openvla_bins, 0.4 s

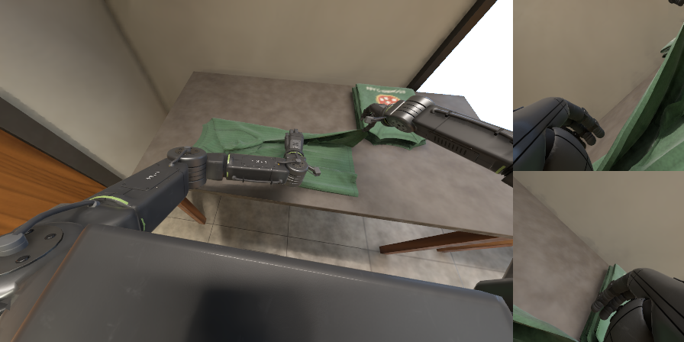R 396 -173 629, 2 34 94, 16 -93 34, 35, tips 13 15 104, 17 63 106, 3 63 106, -11 64 102, -23 65 92. L 151 -105 666, 9 -8 99, -13 99 9, 45, tips 13 -11 104, 18 -68 105, 3 -68 105, -10 -69 102, -23 -71 92. Base. Camera 586, 0 -50 -86

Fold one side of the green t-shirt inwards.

128 128 128 128 128 128 110 128 128 128 128 128 128 128 128 128 128 128 128 128 128 128 145 124 143 128 128 128 143 128 128 128 128 128 128 128 128 128 128 128 128 128 128 128 128 128 128
